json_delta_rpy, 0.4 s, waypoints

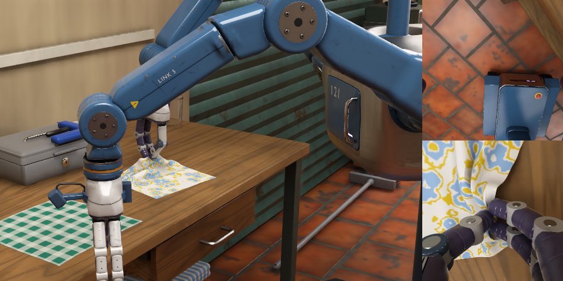R 507 -375 55, 8 -11 -99, 55 -83 13, 0, tips 0 -7 147, 12 4 148, -12 4 147. L 660 225 70, 0 0 -100, 0 -100 0, 126, tips 0 75 145, 12 -74 147, -12 -74 147. Camera 717 1200 567, -21 -93 -29, -98 22 1

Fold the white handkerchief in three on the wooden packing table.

{"right": {"position": {"x": -1.9, "y": 4.1, "z": -1.8}, "rotation": {"roll": -0.5, "pitch": -0.3, "yaw": 0.0}, "thumb": {"thumb_x": 0.0, "thumb_y": 11.7, "thumb_z": -5.0}, "index": {"index_x": 0.0, "index_y": -10.4, "index_z": -4.8}, "middle": {"middle_x": 0.0, "middle_y": -9.0, "middle_z": -4.0}}, "left": {"position": {"x": 0.6, "y": -0.2, "z": -0.1}, "rotation": {"roll": 0.0, "pitch": -0.1, "yaw": 0.0}}}
